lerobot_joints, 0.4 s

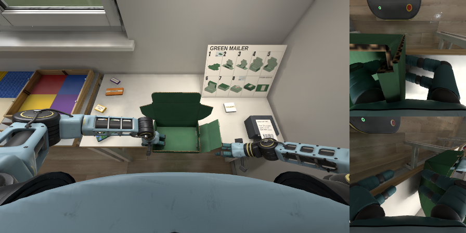R joints 36 78 -99 107 -34 20 51, 268 -222 805, 13 70 -71, -4 72 70, 48, tips 19 -32 116, 19 32 116, -19 32 116, -19 -32 116. L joints 54 37 -105 104 -131 64 170, 322 116 772, 1 -1 -100, 1 100 -1, 5, tips 19 2 107, 19 -19 105, -19 -20 106, -19 1 106. Torso joints 792. Base. Head 0 62. Camera 114 0 1473, 47 0 -88, 0 -100 0
{"right_j1.pos": 36.3, "right_j2.pos": 78.2, "right_j3.pos": -99.2, "right_j4.pos": 107.5, "right_j5.pos": -34.2, "right_j6.pos": 19.7, "right_j7.pos": 50.9, "right_grip.pos": 43, "right_thumb_x.pos": 18.6, "right_thumb_y.pos": -31.8, "right_thumb_z.pos": 115.7, "right_index_x.pos": 18.6, "right_index_y.pos": 32.2, "right_index_z.pos": 115.7, "right_middle_x.pos": -18.6, "right_middle_y.pos": 31.8, "right_middle_z.pos": 115.8, "right_ring_x.pos": -18.6, "right_ring_y.pos": -31.9, "right_ring_z.pos": 115.6, "left_j1.pos": 54.1, "left_j2.pos": 37.2, "left_j3.pos": -105.2, "left_j4.pos": 104.5, "left_j5.pos": -130.9, "left_j6.pos": 64.5, "left_j7.pos": 170.3, "left_grip.pos": 4, "left_thumb_x.pos": 18.6, "left_thumb_y.pos": 1.8, "left_thumb_z.pos": 106.7, "left_index_x.pos": 18.6, "left_index_y.pos": -19.2, "left_index_z.pos": 105.4, "left_middle_x.pos": -18.6, "left_middle_y.pos": -19.7, "left_middle_z.pos": 105.6, "left_ring_x.pos": -18.6, "left_ring_y.pos": 1.3, "left_ring_z.pos": 105.7, "t1.pos": 792.0, "forward.pos": 0.0, "left.pos": 0.0, "turn_left.pos": 0.0, "pan.pos": -0.1, "tilt.pos": 62.0}

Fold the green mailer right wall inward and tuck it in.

{"right_j1.pos": 59.0, "right_j2.pos": 74.0, "right_j3.pos": -108.7, "right_j4.pos": 116.7, "right_j5.pos": -71.2, "right_j6.pos": 26.6, "right_j7.pos": 97.7, "right_grip.pos": 43, "right_thumb_x.pos": 18.6, "right_thumb_y.pos": -32.3, "right_thumb_z.pos": 115.8, "right_index_x.pos": 18.6, "right_index_y.pos": 32.3, "right_index_z.pos": 115.6, "right_middle_x.pos": -18.6, "right_middle_y.pos": 32.1, "right_middle_z.pos": 115.7, "right_ring_x.pos": -18.6, "right_ring_y.pos": -32.1, "right_ring_z.pos": 116.1, "left_j1.pos": 53.6, "left_j2.pos": 36.0, "left_j3.pos": -105.5, "left_j4.pos": 103.0, "left_j5.pos": -131.1, "left_j6.pos": 64.7, "left_j7.pos": 170.5, "left_grip.pos": 1, "left_thumb_x.pos": 18.6, "left_thumb_y.pos": 0.2, "left_thumb_z.pos": 105.7, "left_index_x.pos": 18.6, "left_index_y.pos": -17.4, "left_index_z.pos": 106.7, "left_middle_x.pos": -18.6, "left_middle_y.pos": -18.5, "left_middle_z.pos": 106.7, "left_ring_x.pos": -18.6, "left_ring_y.pos": -3.0, "left_ring_z.pos": 105.0, "t1.pos": 791.4, "forward.pos": 0.0, "left.pos": -0.1, "turn_left.pos": 0.0, "pan.pos": 0.0, "tilt.pos": 62.0}
